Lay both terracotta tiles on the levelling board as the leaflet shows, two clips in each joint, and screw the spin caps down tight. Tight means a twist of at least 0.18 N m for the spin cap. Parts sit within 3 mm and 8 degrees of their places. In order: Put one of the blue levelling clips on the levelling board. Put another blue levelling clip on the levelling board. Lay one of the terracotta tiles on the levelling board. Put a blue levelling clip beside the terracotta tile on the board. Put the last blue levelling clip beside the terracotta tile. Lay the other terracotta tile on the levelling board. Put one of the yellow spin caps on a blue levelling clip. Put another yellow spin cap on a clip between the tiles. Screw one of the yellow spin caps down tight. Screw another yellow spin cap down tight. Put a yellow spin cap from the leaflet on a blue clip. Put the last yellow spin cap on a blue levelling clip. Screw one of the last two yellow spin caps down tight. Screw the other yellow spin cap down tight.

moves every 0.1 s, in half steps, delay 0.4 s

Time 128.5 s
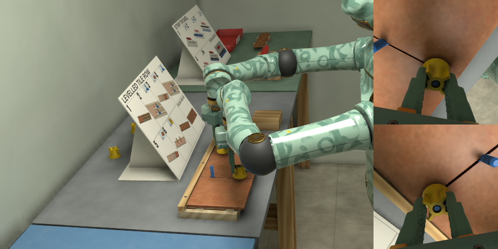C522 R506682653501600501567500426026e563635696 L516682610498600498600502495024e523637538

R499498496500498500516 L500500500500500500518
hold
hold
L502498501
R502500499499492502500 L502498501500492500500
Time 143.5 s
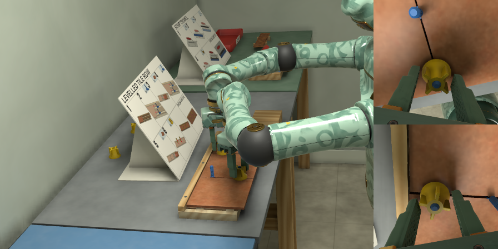C522 R506683652501600500600499505042e562630697 L515683610499600497567503574042e523631538

R500498500500394500500 L501498498500394500500
R500498500500394500500 L501498498500396500500
R502498499500394500500 L502498501500396500500
R502500499500394500500e503494503 L502498501499394502500
R500498500500394500500 L500498500499394502500
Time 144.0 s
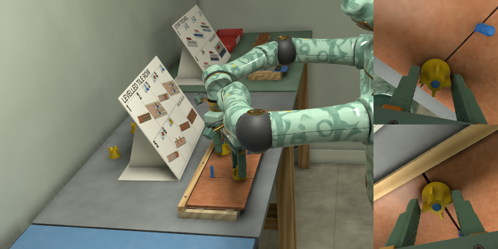C522 R506683652500600501543499590042e562625697 L515684610502600498467503594042e522623538

R500498500500394500500 L501498498500394500500
R502498501500394500500 L501498498501394498500
R502500501500396500500 L502498501500396500500
R502498501500396500500 L502498501500396500500
R502498499500394500500 L502498501500394500500
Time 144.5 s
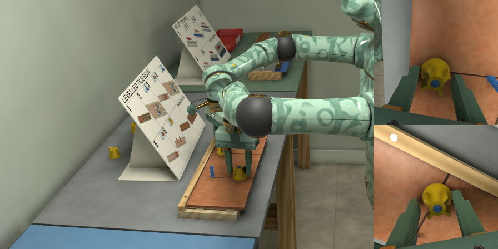C522 R506683652499600501448499586042e562622697 L514683610502600500403502525042e523614540

R501498498500394500500 L501498498500394500500
R500498500500402500500 L502498501500402500500
R502498501500438500500 L502500501500438500500
R502498501500476500500
hold
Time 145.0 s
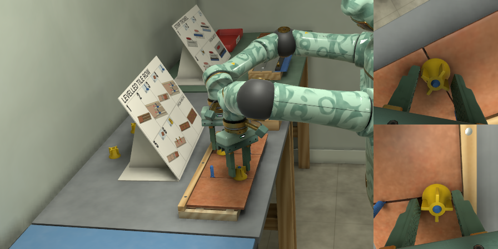C522 R506683652499600500400499505042e562618697 L515683610501600502426502433042e524606542

R501498498500502500473 L500498500500500500473
hold
R500500500500500500500 L502498499
hold
R501500498500508500500 L501498498502508501500
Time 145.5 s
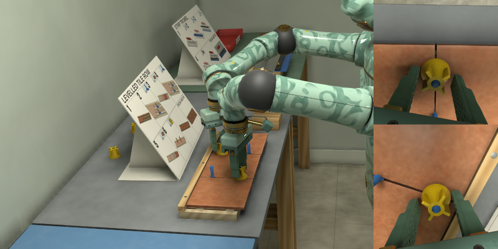C522 R506683652499600500405499468041e562616696 L515684609500600502455502411042e525602544

R501500498500544500500 L500498500500544500500
R500500500500582500500 L500500500500584500500
R500500500500602500500 L500500500500602500500
R502500501500606500500 L501500498500606500500e493530488
R502500501499606502500 L500500500500606500500
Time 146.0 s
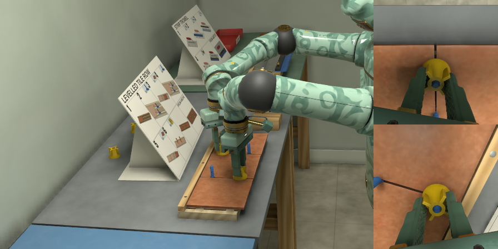C522 R506683652499600500403499474026e562616696 L515683609500600503450503414024e525602543

R502500501500606500500 L500500500500606500500
R502500499500606500500e499520502 L500500500499606502500
R502500499500606500500 L501500498499606502500
R502500499498606499500 L501500498500604500500
R502500499498606499500 L500500500500604500500
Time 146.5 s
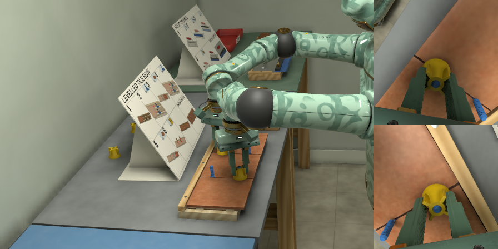C522 R506683652499600500422499562026e562619697 L515684610503600501401503490024e523610541

R502500499500606500500 L500500500500606500500
R502500499501606498500 L500500500501606502500
R502500499499606498500 L500500500502606501500
R502500499498606499500 L500500500500606500500
R505500497498606499500 L500500500499606502500
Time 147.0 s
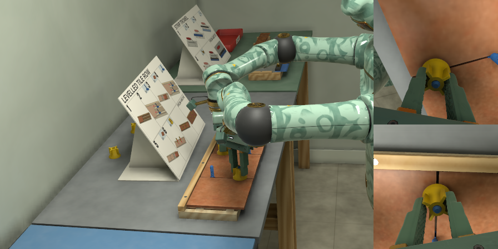C522 R506683652499600501509499600026e562623697 L515684610503600498436503577024e522619539

R503500497498606499500 L500498500501606502500
R503500497499604498500 L500498500502606501500
R503500497499604498500 L500500500500606500500
R503500497498606499500e501528496 L500500500500606500500
R502500494498606499500 L500500500502604501500
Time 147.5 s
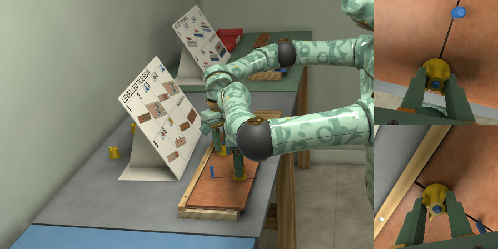C522 R506683652500600501588500548026e563627698 L515684610500600497529503596024e522627538

R502500494498606499500 L500500500502604501500
R502500494500606500500 L500500500502606501500
R501500496498606501500 L500500500502606501500
R499500496498598501500 L500500500501600502500
R499500496498562499500 L500500500499562502500
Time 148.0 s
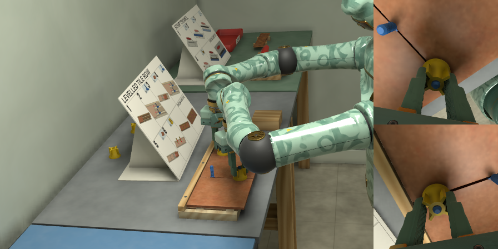C522 R506683653501600500589500454026e563633697 L516684610499600498595502530024e523636538

L500500500500522500500
L500500500500504500500
hold
R499500496499498502516 L500500500500500500518
hold
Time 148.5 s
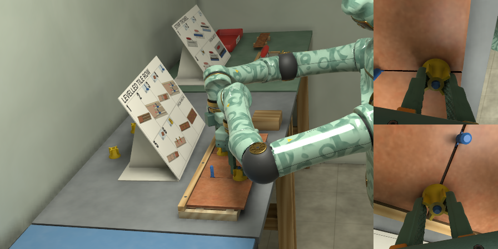C522 R506683653501600500533500405026e563638696 L515684610497600500590502456024e524643539

hold
L502498499
R502498501500492500500 L502498499500492500500
R502498501500456500500 L502498501500456500500
R500498500500418500500 L500498500500416500500
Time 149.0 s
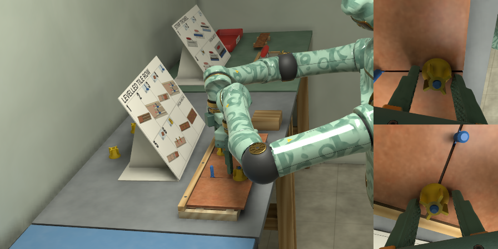C522 R506684652500600500532500405042e563638696 L515684609498600500589502454042e524643539

R502498499500398500500 L500498500501398502500
R502498501500394500500 L501498498499394502500
R500498500500394500500 L502498501500394500500
R500498500500394500500 L502498501502394501500
R501500498500394500500 L500498500502394501500
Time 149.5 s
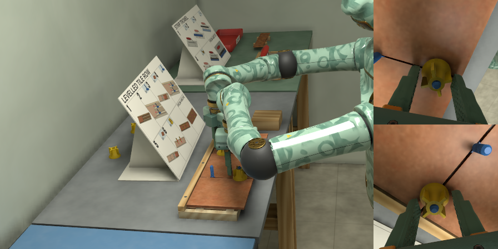C522 R506683652501600500567500426042e563636696 L515684610498600499600502494042e524640539

R502498499500394500500 L501498498500394500500
R502498501500396500500 L502498501500396500500
R501498502500396500500 L502498501500396500500
R500498500500394500500e500490500 L502498501500394500500
R500498500500394500500 L501498498500394500500
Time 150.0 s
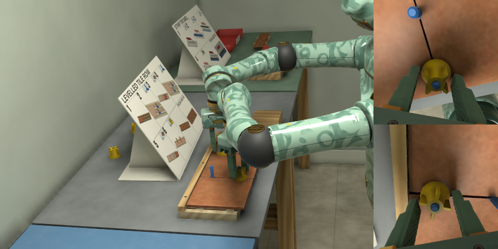C522 R506684652501600500600499505042e563630697 L515684610499600498568503573042e523631538

R500500500500394500500 L500498500500394500500
R502498501500394500500 L502498501500394500500
R502498499500394500500 L502498501500394500500
R501498498500396500500 L502500499500396500500
R500498500500396500500 L501500498500396500500
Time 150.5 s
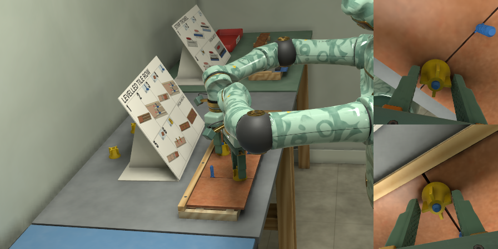C522 R506683652500600501543499590042e562626697 L515684610501600498467503595042e522623538

R500498500500394500500 L500498500500394500500
R502498501500394500500 L500498500500394500500
R502500499500394500500 L502498501500394500500
R500498500500394500500 L502498499500394500500
R500498500500394500500 L502498499500396500500
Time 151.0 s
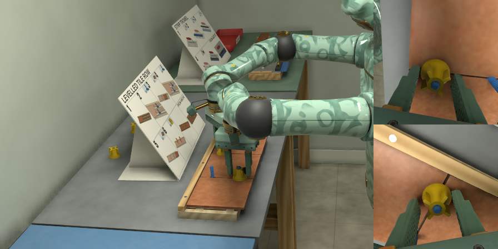C522 R506683652500600501449499586042e562621697 L514684610502600500403502526042e523615539

R502500501498394499500 L502498501500396500500
R502498499498402499500 L502498501500402500500
R502498501500438500500 L500498500500438500500e508472509
L501500498500478500500
L501500498500496500500
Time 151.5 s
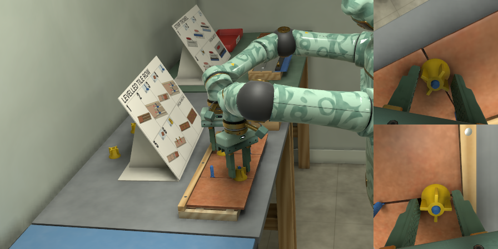C522 R506684652499600500400499505042e562618696 L515684609501600502425502434042e524607542

R500500500500500500473 L502500501500500500473
hold
hold
hold
R501498498500508500500 L500498500502508501500
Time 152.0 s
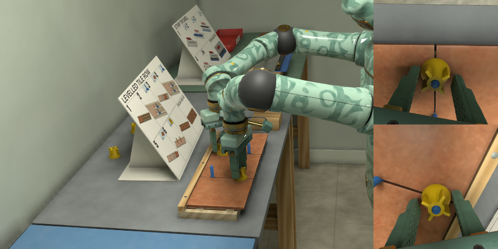C522 R506683652499600500405499468042e562616696 L515684609500600502455502411040e526602544

R501498498500546500500 L500498500502546501500
R501500498500586500500 L500498500500586500500
R501500498499604502500e500518506 L501500498500604500500
R502500499499608502500 L501500498500608500500
R502500499500610500500 L501500498500608500500
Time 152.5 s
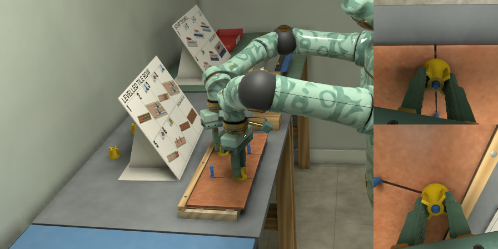C522 R506683652499600500403499474024e562616696 L515684609501600503449503414024e525602544

R502500499498610499500 L501500498499608502500
R503500497498608499500 L501500498499608502500
R502500499500608500500 L501500498500608500500
R502500499500608500500 L501500498500608500500
R503500497500610500500 L499500498500610500500
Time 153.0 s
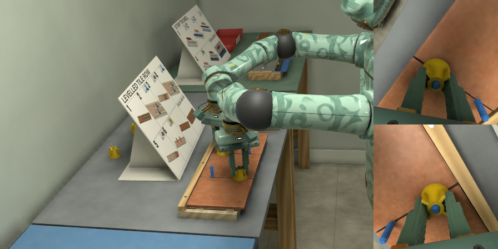C522 R506684652499600501424499565024e562620697 L515684610503600501400503493024e523611540

R503500497498610499500 L500500500499610502500
R501500496498608499500 L501500498499608502500
R501498496498608499500 L501500498500608500500
R501500496498608499500e500524500 L501500498500608500500
R502500499498610499500 L500500500500608500500
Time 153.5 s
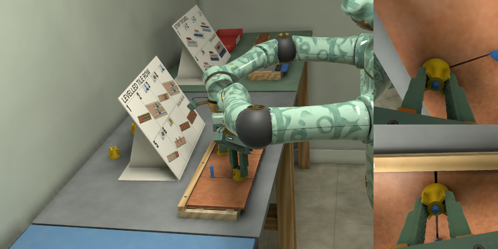C522 R506684652499600501514499599024e562623697 L515684610503600499441503581024e522620538

R502500499500602500500 L500500500499602502500
R503500497500564500500 L500500500499564502500
R501500496498524499500 L501500498499524502500
hold
hold
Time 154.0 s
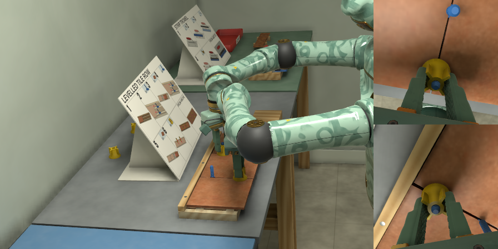C522 R506684652500600501591500541024e563628698 L515684610501600497535502593024e522629538

R501500496498522499500 L500500500499524502500
R501500496498540499500 L500500500499542502500
R501500496498532499500 L500500500501532502500
hold
L500500500499504502500
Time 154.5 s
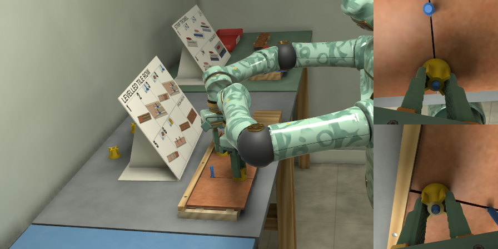C522 R506684652500600501598499521024e562629697 L515684610500600497554502584024e523631538

hold
hold
R503500497498528499500 L500500500499528502500
R503500497498550501500 L500500500499552502500
R502500499498538499500 L500500500501540502500
R501500498498516499500
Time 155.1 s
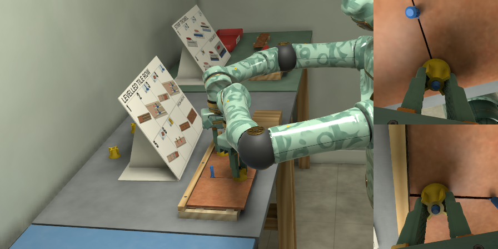C522 R506684652501600501600499503024e562630697 L515684610500600497569502572024e523633538

hold
hold
R501500498498516499500 L500500500499516502500
R501500498498528499500 L500500500499524502500
R501500498498522499500
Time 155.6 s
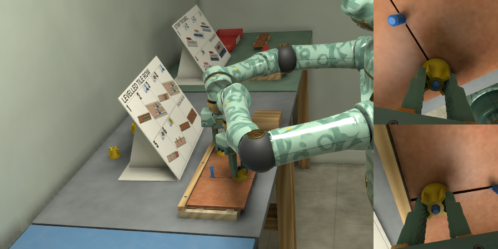C522 R506684652501600501598500480024e563632697 L515684610499600498583502555024e523635538

R501500498498512499500
L500500500500506500500
hold
hold
R501500498498504499520 L500500500500504500520
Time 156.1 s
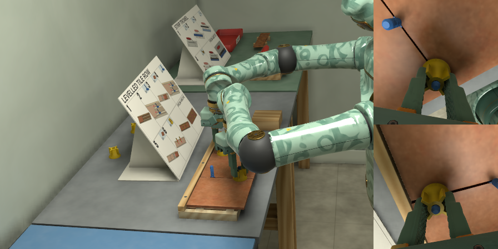C522 R506684652501600501595500470024e563632697 L515684610499600498588502548024e523635538

hold
hold
hold
R502498501500502500500
hold
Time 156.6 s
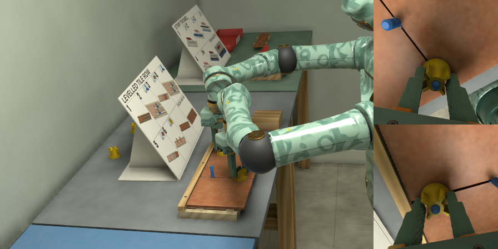C522 R506684652501600500595500469029e563632697 L515684610499600498588502547029e523635538

hold
R502478501 L501480498
R502458501 L502460499
R501448498 L502446501
R501450498500492500500 L502448501500494500500
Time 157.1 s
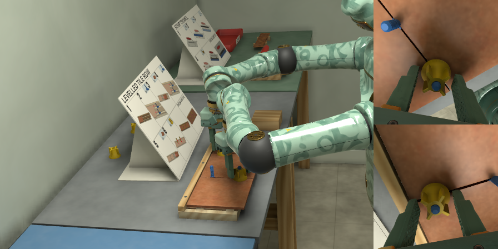C522 R506684652501600500594499467044e563632697 L515685610499600498589502546044e523635538

R501466498500454500500 L500466500500454500500
R500486500500412500500 L502488499500412500500
R500498500500392500500 L500498500500392500500
R502500501500390500500 L500498500500388500500
R502500501500388500500e502488501 L500498500500388500500
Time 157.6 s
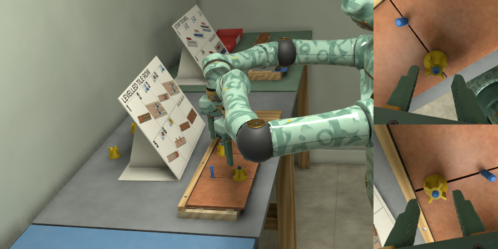C522 R506673652501600500596499473044e562626697 L515674610499600498586502551044e522628538

R500498500500388500500 L502498499500388500500
R501498498500390500500 L502498501500388500500
R500498500499388502500 L500498500500388500500
R502500501499388502500 L500498500500388500500
R502498501500388500500 L502498499500388500500
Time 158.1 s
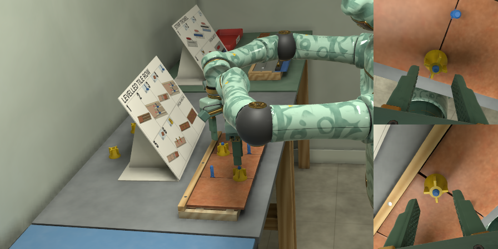C522 R506673652501600501575499566044e562621697 L515674610501600498504502600044e523618538

R502498499500388500500 L502500499500388500500e509454511
R501498498500390500500 L501498498500388500500
R502500501500390500500 L500498500500388500500
R505496504500396500506 L502498501500390500500
R521494519500434500500 L502498501500390500500
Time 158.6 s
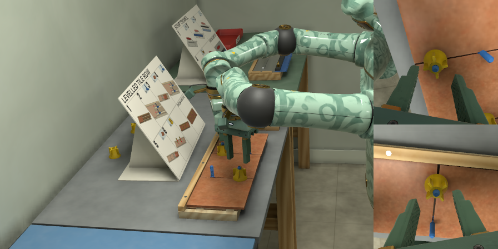C522 R506673652500600501482499598044e563617697 L515674610503600500416502554044e524608539

R543492538500476500500 L502498501500388500500
R560492556 L502498501500388500500
R570490567 L502498501500388500500
R575490571 L502498499500388500500e509480511
R579488570 L501498498500388500500e502496501
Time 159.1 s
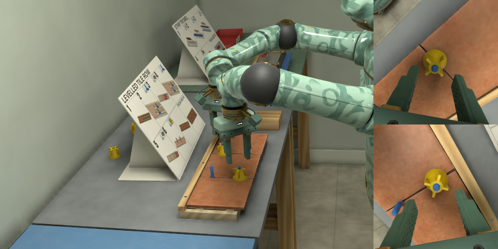C522 R509672654499600501416499555050e564613699 L514674610501600502411502455044e527597542

R579490570 L500498500500388500500e498504499
R577490571 L499498496502394501506e499502489
R576490573 L490494476506422500500
R577488571 L480490456513452500500
R575488569 L472488441515466498500
